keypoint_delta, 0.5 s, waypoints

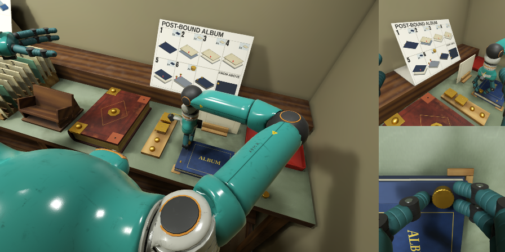R 39 631 514, 1 100 0, 24 0 97, 26, tips 0 -22 146, 12 20 146, -12 20 146. L -396 292 598, 92 7 39, 39 -3 -92, 126, tips 0 75 145, 12 -74 147, -12 -74 147. Base. Camera 676, 5 72 69, 100 -7 0

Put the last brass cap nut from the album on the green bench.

R500500501462501532538500466t500499499i500501500m500502500 L500500500 B500500500
